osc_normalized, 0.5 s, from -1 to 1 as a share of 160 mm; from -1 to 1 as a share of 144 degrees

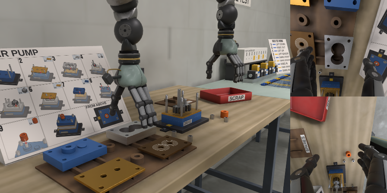R 414 -235 143, 0 0 -100, -100 1 0, 103, tips 0 -61 145, 23 59 147, 0 59 147, -23 59 147. L 472 231 76, 0 0 -100, 100 -1 0, 126, tips 0 75 145, 23 -74 146, 0 -73 146, -23 -74 148. Base. Camera -32 737 287, 65 -73 -21, -75 -66 -1

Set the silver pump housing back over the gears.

[0.000, 0.000, 0.000, 0.000, 0.000, 0.000, -0.64, 0.000, 0.000, 0.000, 0.000, 0.000, 0.000, 0.000, 0.000, 0.000, 0.000, 0.000, 0.000, -0.024, -0.008, -0.180, 0.000, 0.000, -0.002, -0.68, 0.000, -0.067, 0.004, 0.000, 0.071, 0.002, 0.000, 0.068, 0.001, 0.000, 0.075, 0.006, 0.000, 0.000, 0.000]
